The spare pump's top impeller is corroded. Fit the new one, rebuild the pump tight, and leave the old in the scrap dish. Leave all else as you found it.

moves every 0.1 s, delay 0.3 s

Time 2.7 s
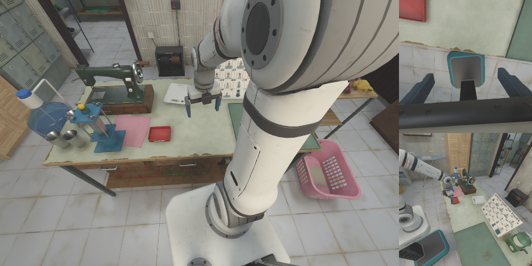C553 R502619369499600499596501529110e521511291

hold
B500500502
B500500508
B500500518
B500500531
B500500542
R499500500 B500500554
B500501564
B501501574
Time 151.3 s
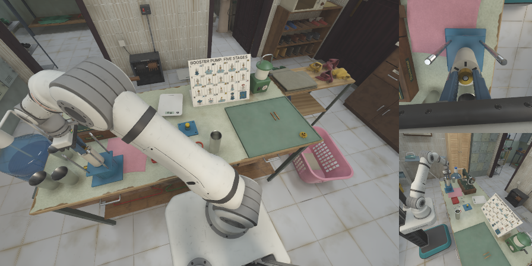C553 R378642335499600500545501411024e455543306

R500501500500445500500
R500501500500445500500
R500501500500445500500
R500501500500444500500
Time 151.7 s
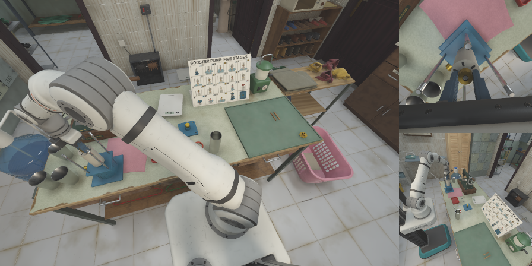C553 R378642336499600500596501471024e455543306

R500501500500444500500
R499501500500445500500
R499501500500445500500
R499501500499444500500
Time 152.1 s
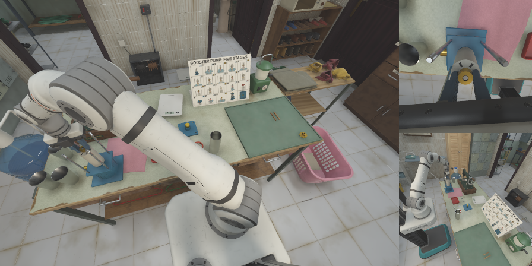C553 R377642337500600499587501549024e455543306

R499501500499444500500
R499501500500445500500
R500501500500445500500
R500501500500444500500
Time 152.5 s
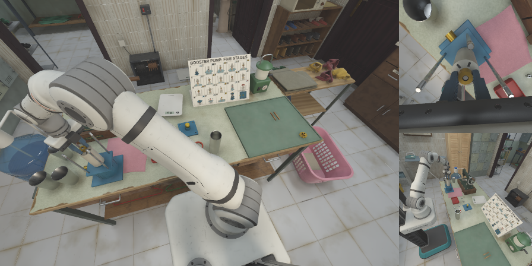C553 R375642337501600499524501597024e455543306

R499501500500444500500
R500501500500445500500
R500501500500445500500
R500501500500445500500
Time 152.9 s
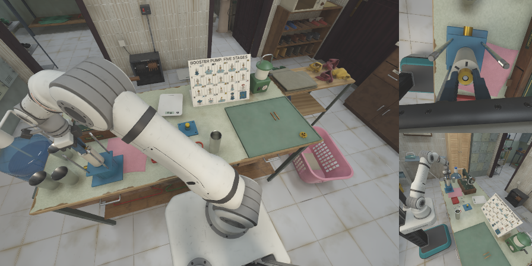C553 R375642336501600500446501584024e455543306

R500500499500457500500
R500499499500478500500
R500497500
R500495500
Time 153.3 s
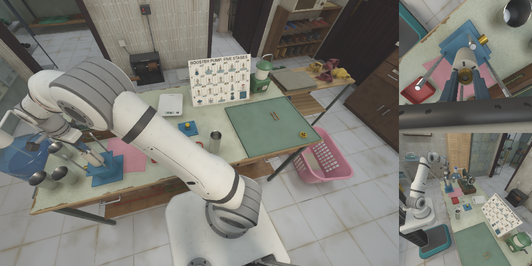C553 R375642334501600501401501511024e455543306

hold
R501498500
hold
hold
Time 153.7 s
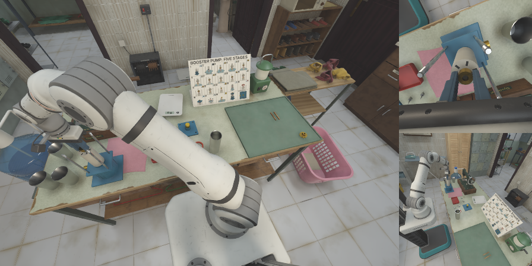C553 R375641334501600501400501500024e455543305

R500499500
R500495500
R500486500
R500477500
R500470500
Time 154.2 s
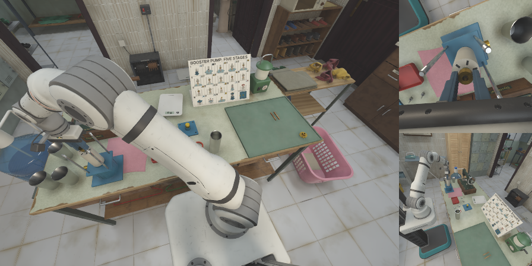C553 R376640334501600501400501501024e455542305

R500469500
R501472501
R506479507
R514487515
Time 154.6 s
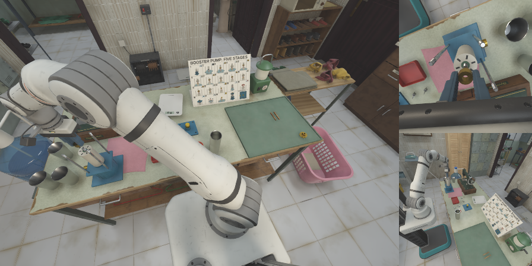C553 R375630334501600501400501501024e458540305

R523493524
R532495532
R538496537
R540497539
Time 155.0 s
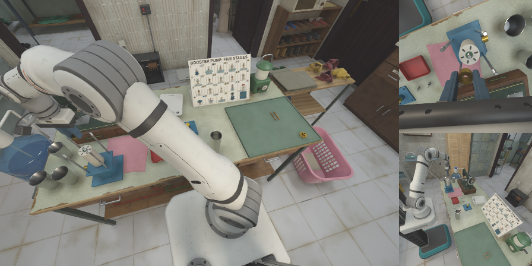C553 R379622339501600501400501501024e462537305

R540498540
R540499540
R540499540
R540498540
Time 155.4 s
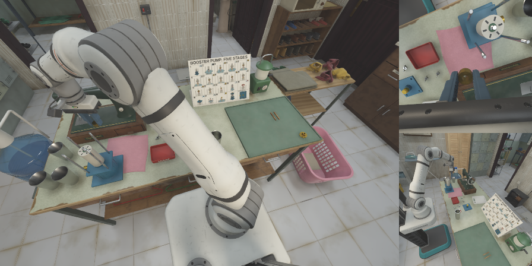C553 R395621354500600501400500501024e470532310

R540497539
R541497539
R541498539
R540499540
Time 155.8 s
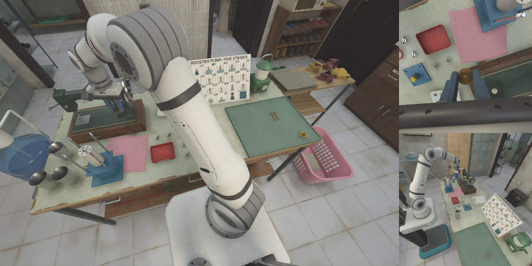C553 R412620371501600501400501500024e479529316

R539501541
R538505541
R535514537
R530524531
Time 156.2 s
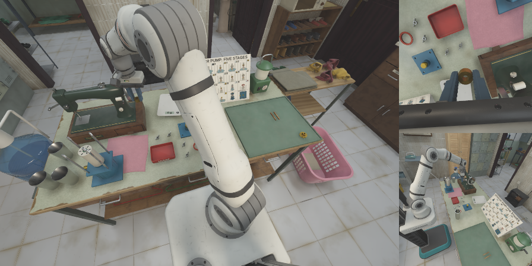C553 R429620388501600500400501500024e486529322

R524536523
R517546518
R512553512
R507556507
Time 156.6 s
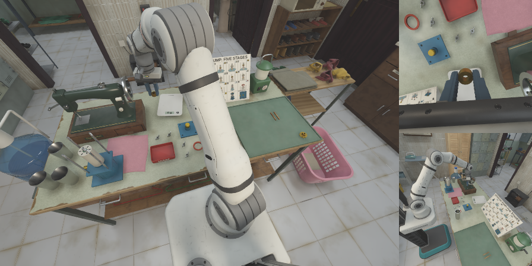C553 R443628403501600500400501501024e490532331

R505556503
R503556501
R502553500500500500500
R501548500
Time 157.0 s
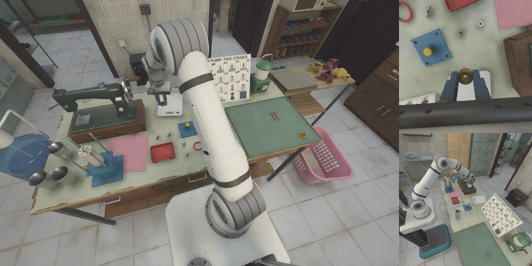C553 R447650408501600500400501500024e488540340

R501543500
R501540500
R501538500
R500538500
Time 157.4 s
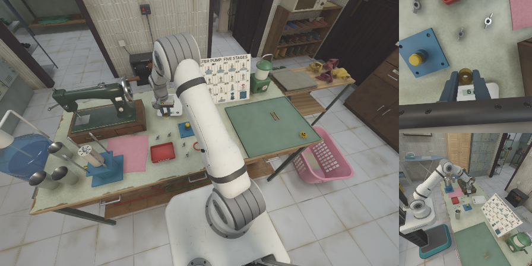C553 R448672408501600500400501500024e484550348

R500534500
R500525499
R500516499
R499511500
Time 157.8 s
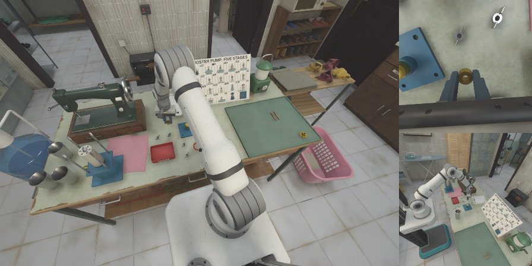C553 R448690408501600500400501500024e480562356

R499509501
R500507501
R500504500
hold
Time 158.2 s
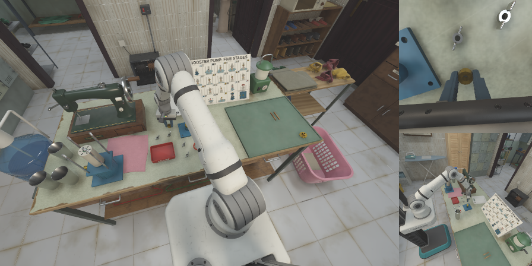C553 R448696408501600500400501500024e479566357

hold
hold
R501500500500500500515
R500500500500500500512
hold
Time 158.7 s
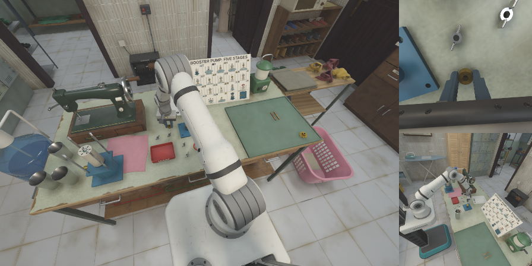C553 R448697408501600500400501500024e479567358

hold
hold
hold
hold
hold
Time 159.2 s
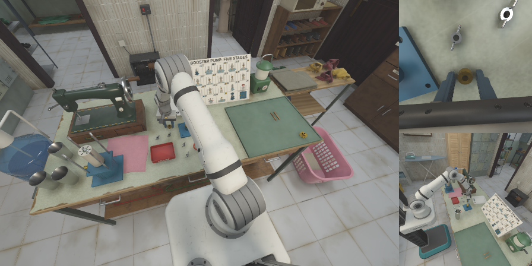C553 R448697408501600500400501500036e479568358

R501491500
R500481500500501500530
R500469500500504500500
R499461499500506500500
R499458499500507500500
R498458499500508500500
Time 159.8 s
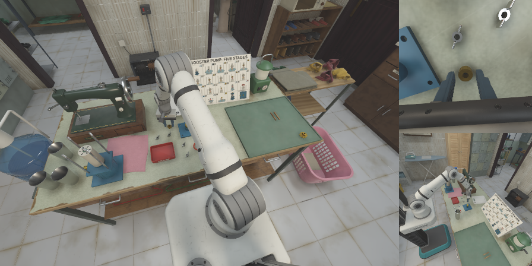C553 R448694408501600500400501501036e479565357

R498458500500508500500
R499458501500508500500
R501458501499507500500
R501456500499507500500
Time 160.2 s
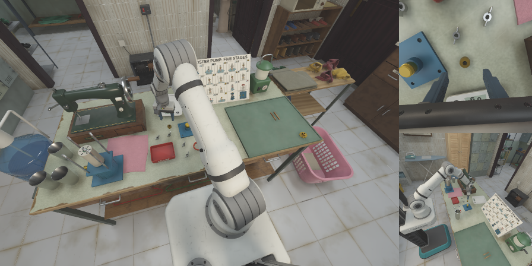C553 R447677408501600501401501511064e482554351

R501451500500508500500
R501446500500508500500
R501444499500508500500
R500444498500507500500
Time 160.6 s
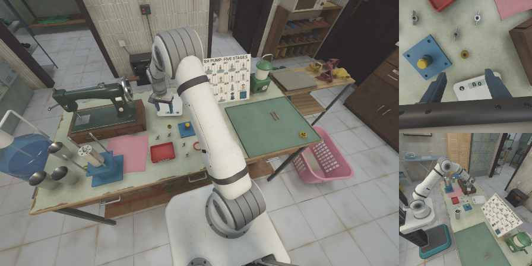C553 R447659408501600500402501522066e486545345

R498444497500507499500
R497443497499508499500
R497443497499508500500
R497443497500507500500
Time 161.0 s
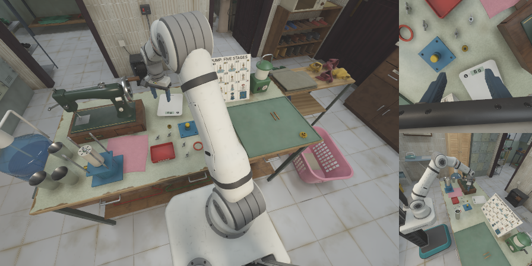C553 R447636408500600501406500533066e491536337

R495445494500507500500
R492447492500508500500
R488449488499508500500
R484450484499508500500
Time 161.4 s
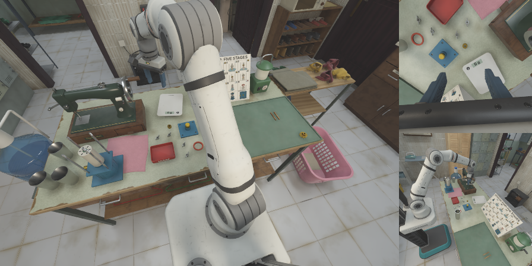C553 R446611407501600500410501543066e494530330

R478455479500507500500
R473462474500507500500
R469473468500508500500
R465484464500508500500
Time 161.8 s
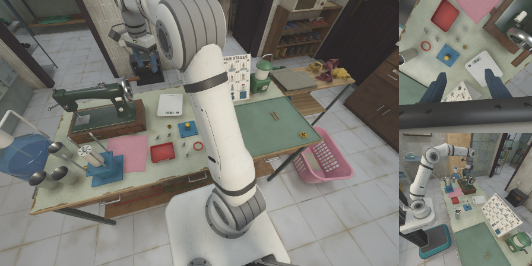C553 R440587401501600500416501555066e493527324

R462492461500507500500
R459496461499507500500
R459497460499508500500
R460497460500508500500
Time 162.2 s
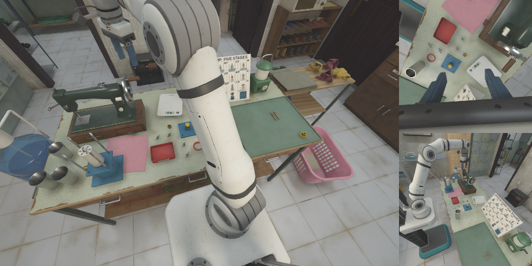C553 R428577390501600500422501563066e490525319

R461497459500508500500
R461497460500507501500
R460497461499507501500
R460496462499508500500
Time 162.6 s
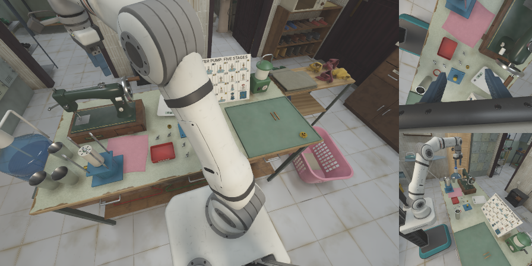C553 R411576373502600500430501571066e484526313

R460500461500508500500
R461505460500507501500
R466514463500507501500
R471524468499508500500
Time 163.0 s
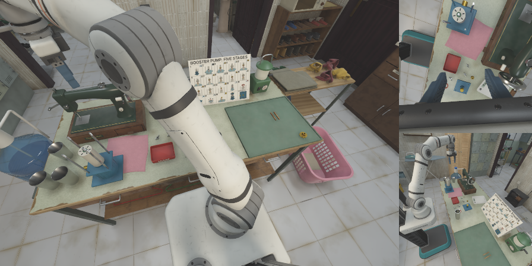C553 R395574357501600500438501579066e475529309

R477536476499508500500
R483545483500507500500
R490551490500507501500
R494553495500508501500
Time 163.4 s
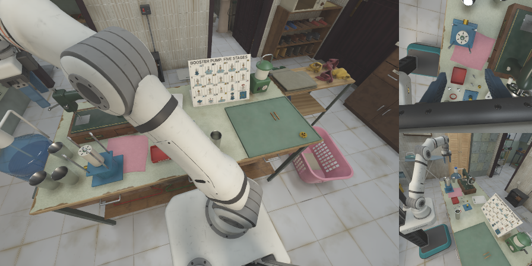C553 R380580341501600500448501585066e466533304

R497552499500508500500
R499548500500507500500
R500541499500507500500
R501535499500508501500
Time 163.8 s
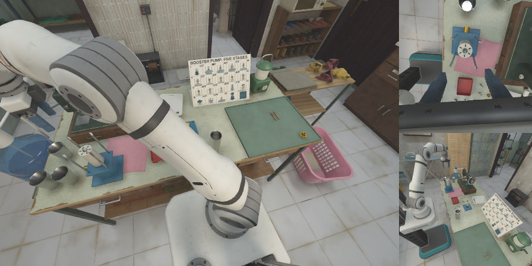C553 R375600336501600500457501591066e463535303

R500533499500508501500
R500531500500507500500
R500519500500504500500
R500506500
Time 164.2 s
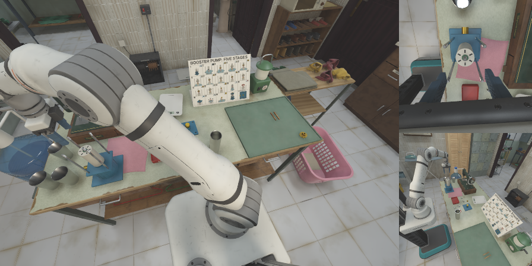C553 R374619336501600499468501595066e460537304

hold
hold
R499508500
R500517500
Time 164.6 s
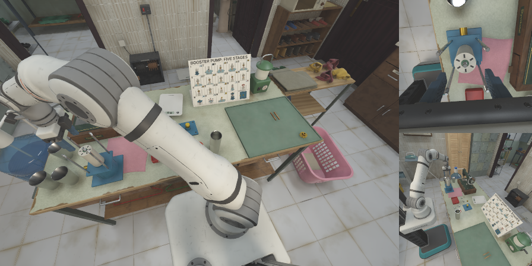C553 R375627336501600499474501597066e459539304

R501524499
R500526499
R500526499
R500524500
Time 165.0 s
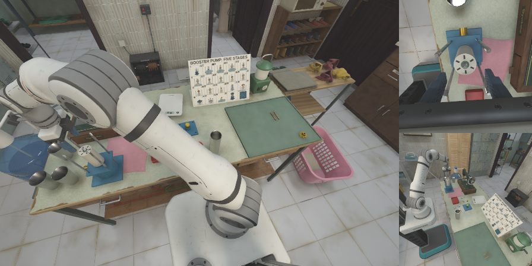C553 R374631336501600499474501597066e458540305

R501518500
R501514500
R501511500
R500509500
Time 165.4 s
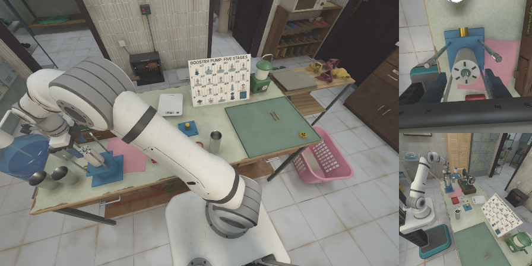C553 R375642336501600499474501597066e454544306

R500506500
R500504500
hold
hold
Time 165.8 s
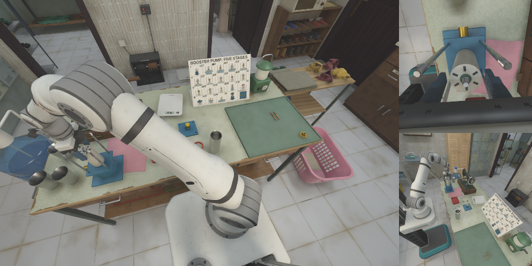C553 R375647336501600499474501597066e453545306

R500500500500500500460
R500500500500500500460
R500500500500500500460
R500499500500500500460
R501499500500500500460
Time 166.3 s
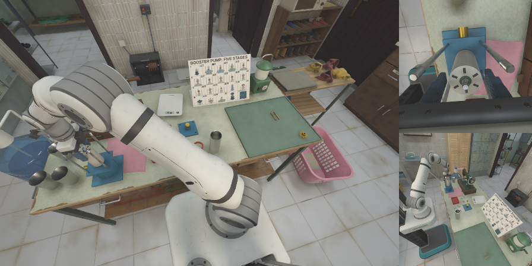C553 R375648336500600499474501597066e453545306

R500499500500500500490
R500499500500500500490
R500497500500500500490
R500494500
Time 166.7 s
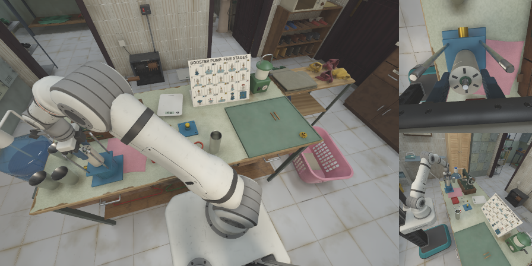C553 R375648336500600499474501597053e453545306

R500491500
R500489500
R501486500
R501483500
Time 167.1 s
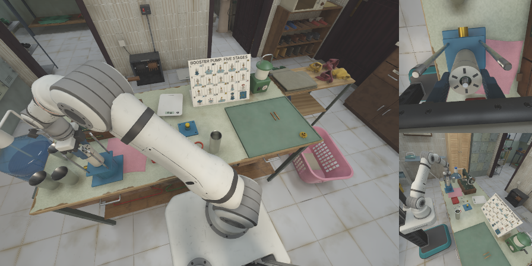C553 R375646336501600499474501597052e453545306

R501480500
R500477500
R500475500
R500475500
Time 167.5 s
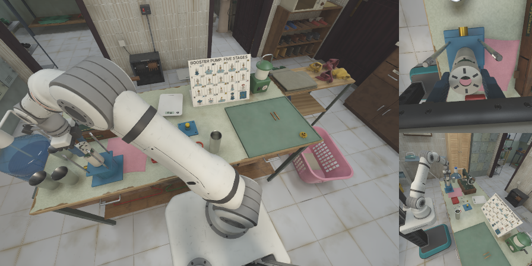C553 R375640336500600499474501597052e455543306

R500477500
R500480499
R500488499
hold
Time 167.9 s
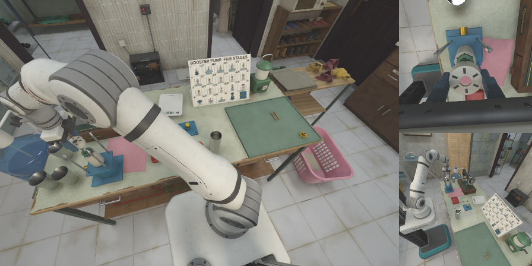C553 R375630336500600499474501597052e458540305

hold
R502493501
R506487503
R514487508
R523491513
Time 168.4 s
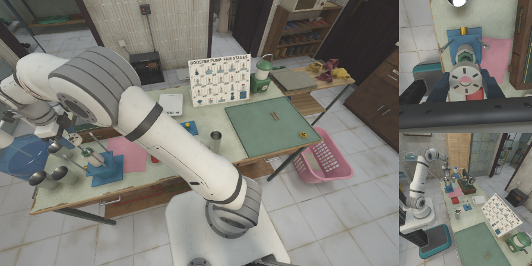C553 R375626336501600499474501597052e460538304

R533495518
R542499520
R547505523
R548511525
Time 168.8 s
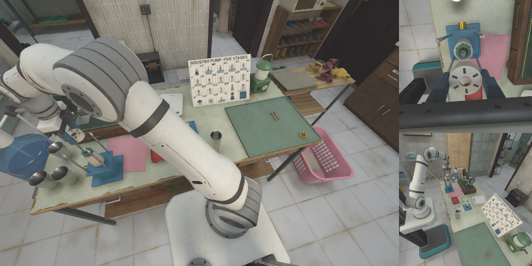C553 R380621339500600499474501597052e464534304

R547517526
R547521526
R547523525
R546524525
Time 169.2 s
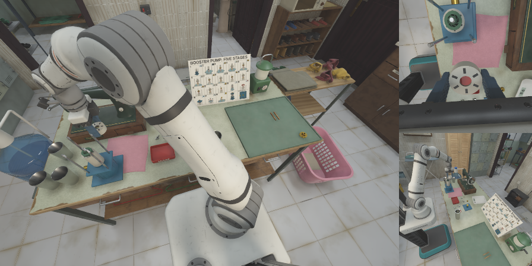C553 R399623349500600499474501597052e475528307

R545526525
R545527525
R546526525
R546525526
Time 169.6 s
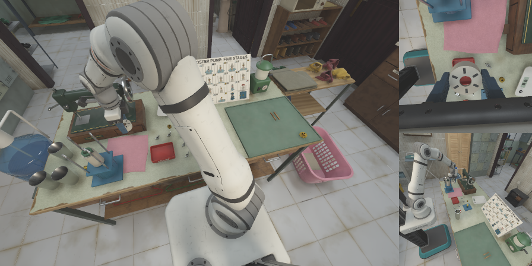C553 R418633360500600499474501597052e483525311

R545525525
R545526524
R546527524
R546527525
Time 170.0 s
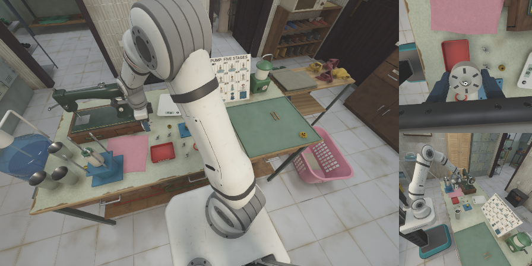C553 R438644371500600499474501597052e488526318

R545527525
R544527524
R544527524
R544527524
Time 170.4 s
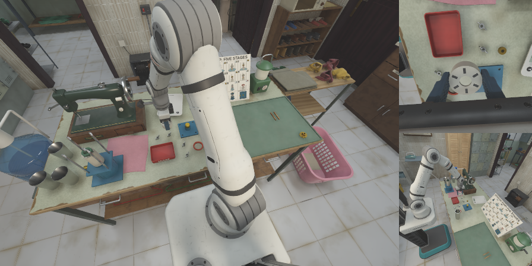C553 R457656381500600499474501597052e493529328

R544528524
R544529524
R544529524
R542527524
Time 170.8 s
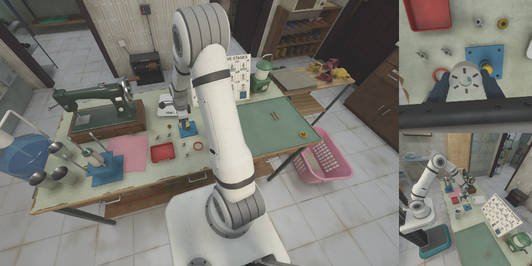C553 R478669393500600499474501597052e501536342

R539526521
R535526518
R526524513
R517521509
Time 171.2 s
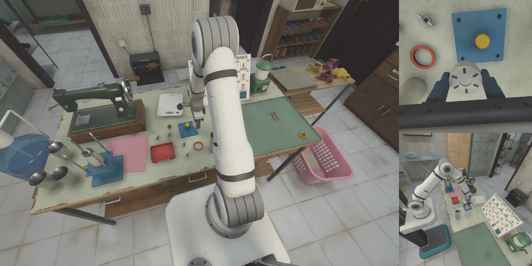C553 R494680402500600499474501597052e507543351

R507518504
R502517500
R500514499
R500511500
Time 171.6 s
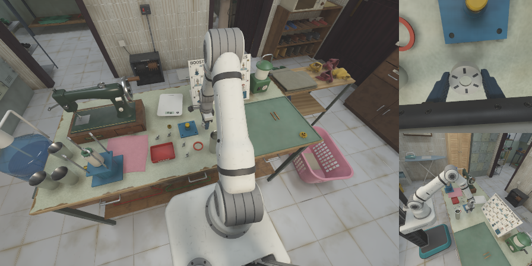C553 R505690408500600499474501597052e513552360

R500507500
R500505499
hold
hold
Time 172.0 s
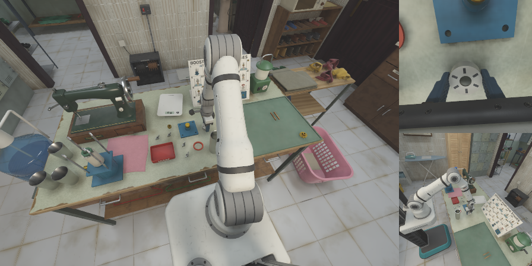C553 R506696408501600499474501597052e513556363

R500500500
hold
R500500500500500500514
hold
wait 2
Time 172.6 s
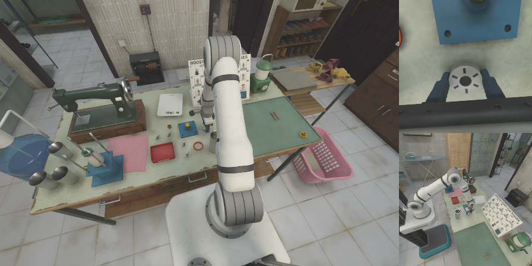C553 R506697408500600499474501597052e513557363

hold
hold
R501491500
R501482500500500500468
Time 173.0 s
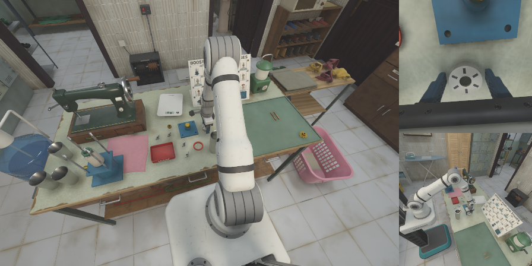C553 R506697408501600499474501597066e513557363

R499475499
R495472497
R487471493
R478471488
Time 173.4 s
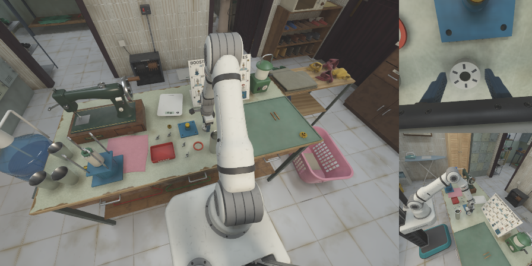C553 R506693408500600499474501597061e514554362

R469471482
R463471479
R459471478
R458472477
